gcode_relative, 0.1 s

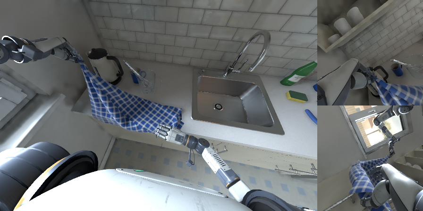R 302 32 908, 42 67 -61, -19 72 67, 70, tips 15 4 124, 21 89 125, 4 89 125, -13 90 121, -28 91 109. L 429 421 1243, 38 -9 -92, -93 0 -38, 0, tips 15 -47 124, 28 -50 126, 3 -49 126, -13 -47 122, -28 -49 109. Head 11 58. Camera 108 14 1518, 52 10 -85, 19 -98 0

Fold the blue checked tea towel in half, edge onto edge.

T1 G91 G1 X1.5 Y5.3 Z-0.1 A-0.3 B-0.2 C0.1 S70.4
